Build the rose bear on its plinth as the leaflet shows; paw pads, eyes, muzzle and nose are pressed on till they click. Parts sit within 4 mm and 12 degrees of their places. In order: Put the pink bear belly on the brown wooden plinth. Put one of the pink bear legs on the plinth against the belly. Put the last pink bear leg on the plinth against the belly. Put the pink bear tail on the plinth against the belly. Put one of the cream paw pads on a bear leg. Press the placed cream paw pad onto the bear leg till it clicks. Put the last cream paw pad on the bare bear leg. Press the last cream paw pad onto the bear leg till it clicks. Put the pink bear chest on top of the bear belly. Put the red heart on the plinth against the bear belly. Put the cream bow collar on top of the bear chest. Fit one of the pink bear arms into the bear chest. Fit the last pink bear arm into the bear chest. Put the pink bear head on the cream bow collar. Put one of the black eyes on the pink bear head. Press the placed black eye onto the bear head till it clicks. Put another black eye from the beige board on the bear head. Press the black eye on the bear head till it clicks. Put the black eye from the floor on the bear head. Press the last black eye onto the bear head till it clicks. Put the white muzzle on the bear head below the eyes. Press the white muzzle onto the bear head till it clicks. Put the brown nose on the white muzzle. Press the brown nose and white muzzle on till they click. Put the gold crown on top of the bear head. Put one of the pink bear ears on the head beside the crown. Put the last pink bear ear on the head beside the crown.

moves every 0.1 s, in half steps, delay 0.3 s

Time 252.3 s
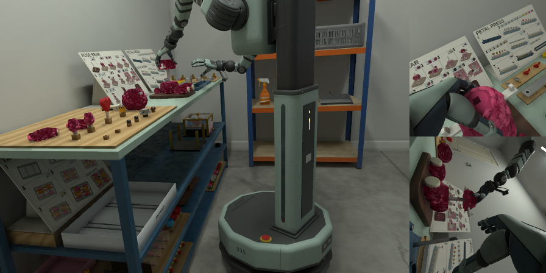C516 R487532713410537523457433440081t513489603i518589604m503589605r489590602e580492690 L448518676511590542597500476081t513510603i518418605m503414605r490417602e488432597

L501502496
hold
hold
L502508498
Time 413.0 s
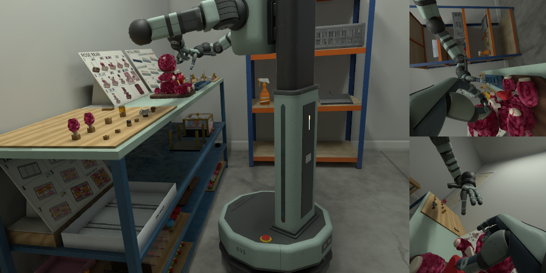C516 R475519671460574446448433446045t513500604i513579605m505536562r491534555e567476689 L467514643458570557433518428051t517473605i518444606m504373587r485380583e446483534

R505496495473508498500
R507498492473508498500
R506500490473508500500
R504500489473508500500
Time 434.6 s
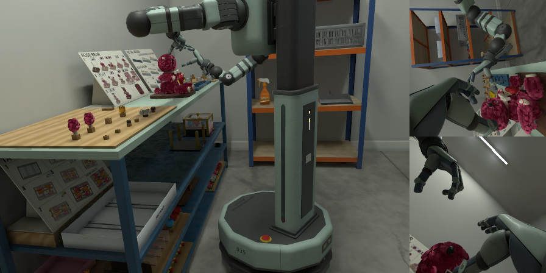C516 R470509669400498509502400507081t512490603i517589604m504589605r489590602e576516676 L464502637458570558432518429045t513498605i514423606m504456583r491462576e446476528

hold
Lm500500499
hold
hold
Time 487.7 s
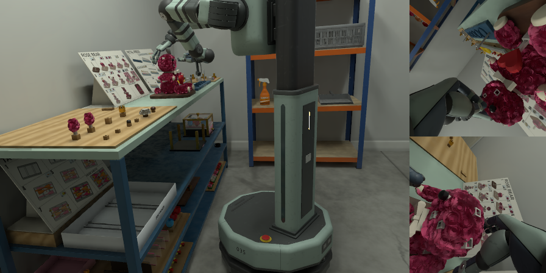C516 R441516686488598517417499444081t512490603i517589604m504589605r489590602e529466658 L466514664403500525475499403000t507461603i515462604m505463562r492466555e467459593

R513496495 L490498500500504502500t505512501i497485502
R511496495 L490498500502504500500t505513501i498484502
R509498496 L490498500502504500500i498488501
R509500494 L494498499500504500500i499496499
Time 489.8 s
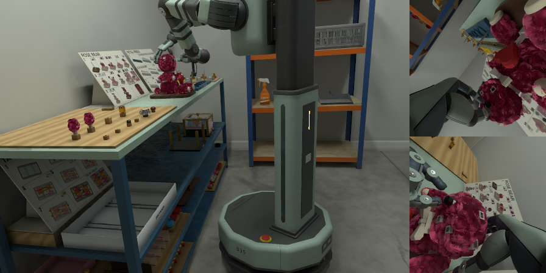C516 R443516685488598517417499445081t512489603i518588604m504589605r489590602e534459663 L462514664404499529471500404006t513474604i513448605m505463562r492466555e467456593

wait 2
Ri501496501
Ri501495501
Ri501494501
Ri501494501
Ri500494502
Ri500493502
Ri500493502
Ri501492501
Ri501493501
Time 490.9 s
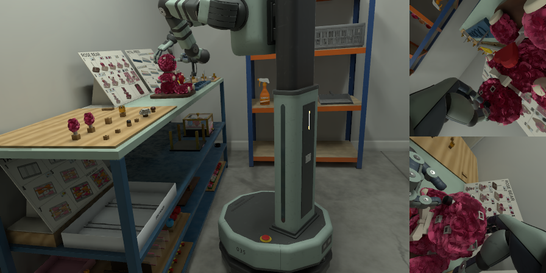C516 R443516685488598517417499445081t512490603i517584605m504589605r489590602e534459663 L462514664404499529471500404006t513474604i513448605m505463562r492466555e467456593

hold
hold
hold
Ri501495501
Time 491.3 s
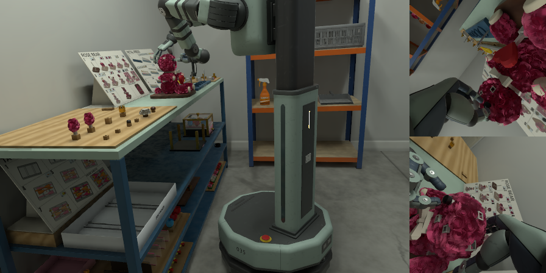C516 R443516685488598517417499445081t512490603i517580606m504589605r489590602e534459663 L462514664404499529471500404006t513474604i513448605m505463562r492466555e467456593

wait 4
Ri502495501
hold
hold
hold
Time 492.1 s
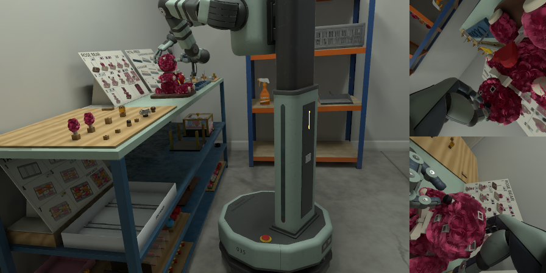C516 R443516685488598517417499445081t512490603i517580606m504589605r489590602e534459663 L462514664404499529471500404006t513474604i513448605m505463562r492466555e467456593

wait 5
Ri501495501
hold
Ri500496501
hold
hold
hold
hold
Ri501497500
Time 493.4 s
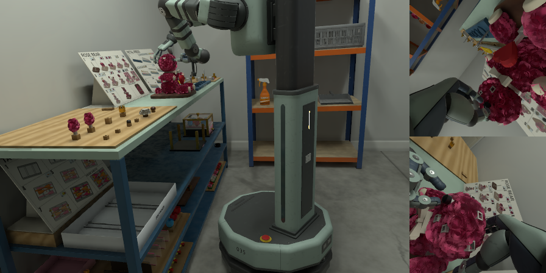C516 R443516685488598517417499445081t512490603i517579606m504589605r489590602e534459663 L462514664404499529471500404006t513474604i513448605m505463562r492466555e467456593

hold
Ri501498500
hold
hold
hold
hold
Ri502497501
hold
Ri501496501
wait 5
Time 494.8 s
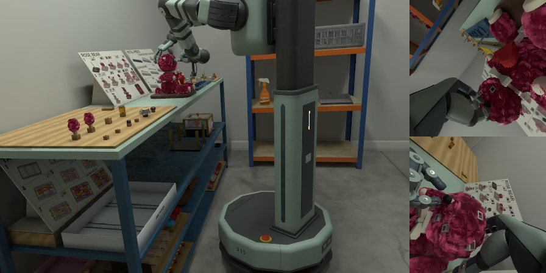C516 R443516685488598517417499445081t512490603i517580606m504589605r489590602e534459663 L462514664404499529471500404006t513474604i513448605m505463562r492466555e467456593

hold
hold
hold
Ri501497500
hold
hold
hold
Ri501497501
hold
Ri501496501
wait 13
Ri500496501
hold
hold
hold
hold
hold
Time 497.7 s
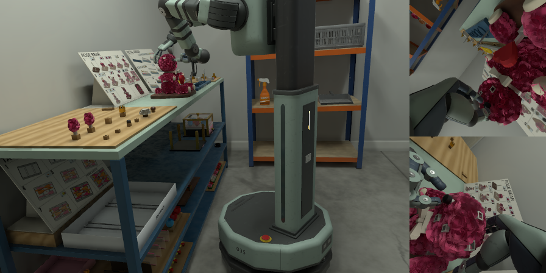C516 R443516685488598517417499445081t512490603i517580606m504589605r489590602e534459663 L462514664404499529471500404006t513474604i513448605m505463562r492466555e467456593

Ri501497500
Ri502498500
hold
hold
hold
Ri501497501
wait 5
R507500496 L502498500t500499500i500502500
R509500496 L500498500t500496500i501504500
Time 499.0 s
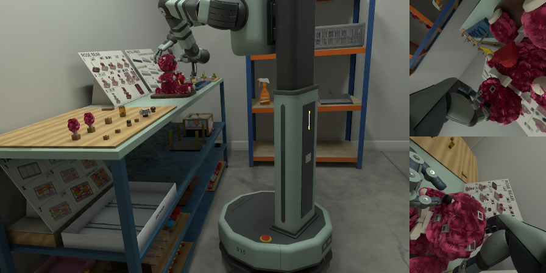C516 R443516685488598517417499445081t512490603i518580606m504589605r489590602e534459663 L462514664404499529471500404006t513474604i513448605m505463562r492466555e467456593

L498498500
L498498500i500503500
L498498500t500497500i500502500
Ri501497500 L500496500t500495499i500506498
Li501506498m500500498r500500498
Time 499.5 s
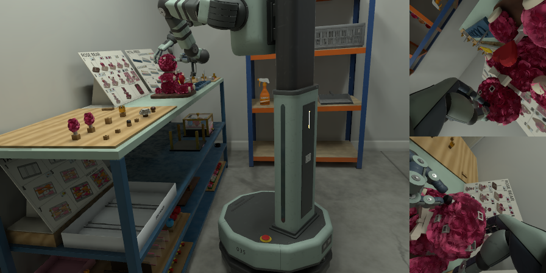C516 R444516685488598517417499445081t512490603i517581606m504589605r489590602e535458664 L462514665404499529471500404001t513471604i514451605m505463562r492466555e467456592

R509500496 L502498500t500495498i501506498
Ri501497501 Lm500500497r500500497
hold
Ri501495501 Lm500500498r500499498
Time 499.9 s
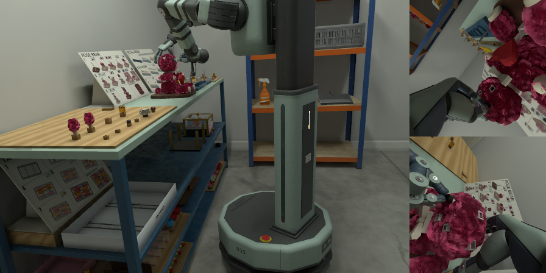C516 R444516685488598517417499445081t512490603i517581606m504589605r489590602e535458664 L461513665404499529471500404000t513467603i514456604m505463561r492466554e466456592

Ri502494501
hold
hold
hold
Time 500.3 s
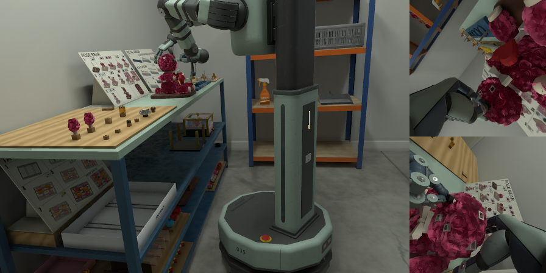C516 R444516685488598517417499445081t512490603i516582606m504589605r489590602e535458664 L461513665404499529471500404000t513466603i514456604m505463559r492466552e466456592

Ri502494501
hold
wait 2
Ri502494501 L500498498
hold
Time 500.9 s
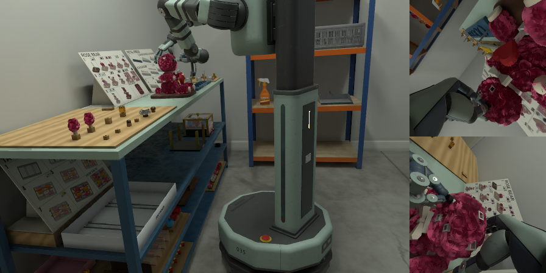C516 R444516685488598517417499445081t512490603i517581606m504589605r489590602e535458664 L461513665404499529471499404000t513466603i514456604m505463558r492465551e466456592

Ri503494501
L500498498500500502500
hold
hold
hold
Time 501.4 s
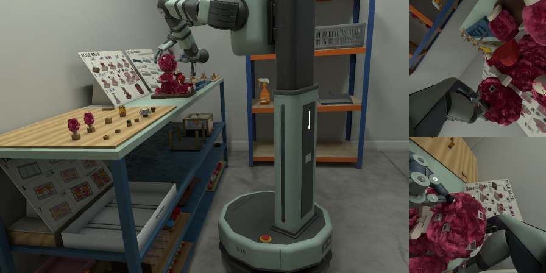C516 R444516685488598517417499445081t512490603i517580606m504589605r489590602e535458664 L461513665404499529471499404000t513466603i514456604m505463558r492465551e466456592

hold
hold
hold
hold
Ri501495501
hold
hold
hold
hold
hold
hold
hold
hold
hold
hold
hold
hold
hold
hold
hold
hold
Ri502494501
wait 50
Ri503495501
hold
hold
Ri502494501
hold
hold
hold
hold
Ri501494501
hold
hold
hold
hold
hold
hold
hold
hold
hold
hold
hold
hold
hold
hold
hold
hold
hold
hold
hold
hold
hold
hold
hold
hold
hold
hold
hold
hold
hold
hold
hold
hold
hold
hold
Ri501495501
hold
hold
hold
hold
Ri502495501
hold
hold
hold
hold
Ri502495501
hold
hold
hold
Ri502496501
hold
hold
hold
hold
hold
hold
Ri502496500
hold
Ri502497500
Ri502497501
hold
Ri502495501
hold
Ri502495501
Ri502495501
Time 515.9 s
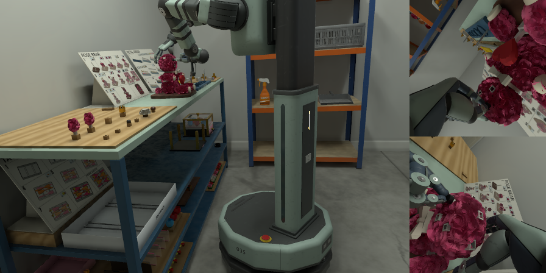C516 R444516685488598517417499445081t512490603i518581606m504589605r489590602e535458664 L461513665404498530470499404000t513466603i514456604m505463558r492465551e467456592

hold
hold
Ri502494501
hold
Ri501494501
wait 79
Ri502494501
hold
hold
hold
hold
hold
hold
hold
L498500498
L495500497
R509500496 L495498497
L494498499
R511500495i502494501 L492498500
R513500495 L490498500
L488498501
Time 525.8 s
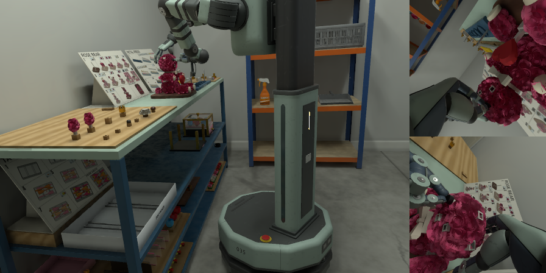C516 R444516685488598517416499445081t512490603i517580606m504589605r489590602e535458664 L461513665405498530470499405000t513466603i514456604m505463558r492465551e467455592

R511500495
R511500494i504492502 L486498501
R511500494 L484498501
R511500494 L482498500
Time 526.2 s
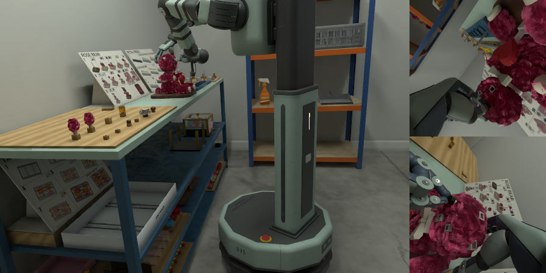C516 R445516685488598517416499446081t512490603i516583605m504589605r489590602e536457665 L461513665405499530470499405000t513467603i514457604m505463558r492465551e467456592

R511502494
R511502494
Ri506489502
hold
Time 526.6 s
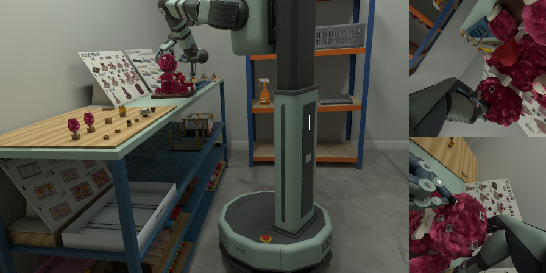C516 R445515685488598518416499446081t512490603i515585605m504589605r489590602e537456666 L461514666405499530470499405000t512467603i514457604m505463558r492465551e466456592

hold
Ri507489503
hold
hold
Ri507488503
Ri508488503
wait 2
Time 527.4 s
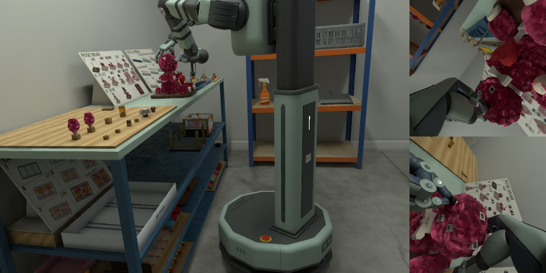C516 R445515685488598518416499447081t512490603i517587605m504589605r489590602e537456666 L461514666405499530470499405000t512467603i514457604m505463558r492465551e466456592

Ri507487503
hold
hold
hold
hold
hold
hold
hold
Ri507487502
hold
hold
hold
Ri507489503
hold
hold
Ri507487503
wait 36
Ri506487502
hold
hold
hold
Ri506489503
hold
hold
hold
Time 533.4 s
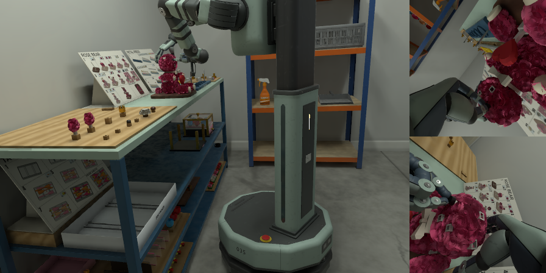C516 R445515685488598518415499447081t512490603i518586605m504589605r489590602e537456666 L461514666405499530470499405000t512467603i514457604m505463558r492465551e466456592

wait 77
Ri505487502
hold
hold
hold
Ri506489503
hold
hold
hold
R510504492
hold
hold
hold
hold
hold
hold
hold
hold
hold
hold
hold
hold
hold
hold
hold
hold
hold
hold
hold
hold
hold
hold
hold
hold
Ri507487502
hold
hold
hold
Ri507489503
hold
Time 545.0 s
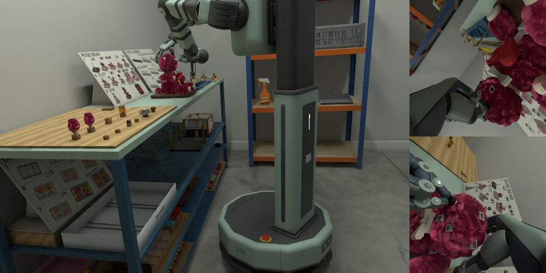C516 R445515685488598518415499447081t512490603i518587605m504589605r489590602e537456666 L461514666405499530470499405000t512467603i514457604m505463558r492465551e466456592

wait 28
R512504491 L480498502
R514504491 L478496503
R515504493i506487503 L476496503
R515504493 L474496504
R514504491i507486503
R514502491
hold
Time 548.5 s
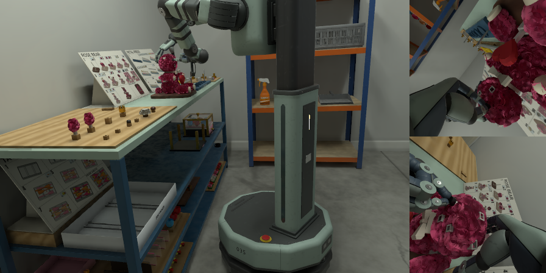C516 R446515685488598518415499447081t512490603i517588604m504589605r489590602e537455666 L461514666405499530470499405000t512468603i514457604m505463558r492465551e466456592

hold
R512506491 L474496502
hold
Ri508485503
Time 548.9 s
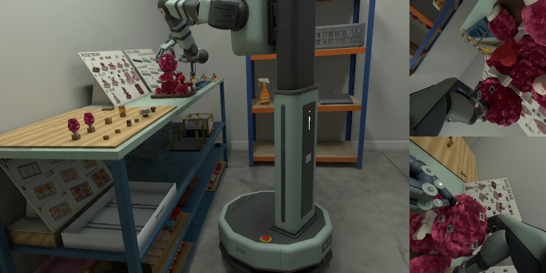C516 R446515685488598518415499447081t512490603i517589604m504589605r489590602e538455667 L461514666405499530470499405000t512468603i514457604m505463558r492465551e466456592

hold
Ri509484503
Ri509485504
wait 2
R510506492 L476496503
R508506492i509483504 L478496501
R505506493 L482496500
R503506493 L485496499
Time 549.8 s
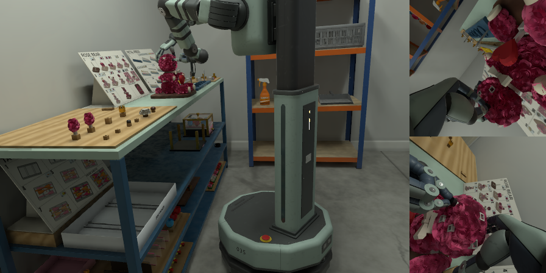C516 R446515685488598518415499447081t512489603i517590603m504589605r489590602e538455667 L461514666405499530470499405000t512468603i514457604m505463558r492465551e466456592

R503506493 L489496498
R501506494 L493496497
R501508496i506488502 L497496497
R501508496 L501496496
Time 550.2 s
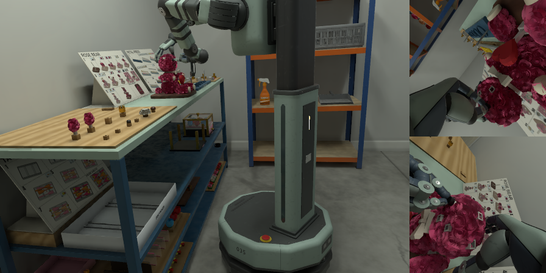C516 R445515685487598517415498447081t512489603i520586605m504589605r489590602e537456666 L461514666405499530470499405000t512468603i514457604m505463558r492465551e466456592

R501506496i503489502 L503496495
R501506496i502492501 L505498495
R502506498i500492501 L507498494
Ri499494501 L507498496
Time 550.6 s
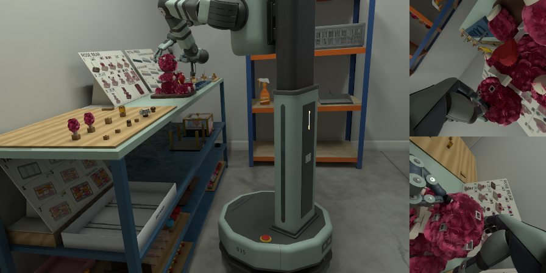C516 R443515685487598517416498445081t512490603i525580606m504589605r489590602e535458664 L461513665404498530470499404000t513466603i514456604m505463558r492465551e467455592

Ri497497500 Lt500503502i499496502m500500504r500501504
Ri496499500 Lt501501501i500499501
R506502499i496500500 Lt500504501i499497501
Ri497500500 Lt500501500
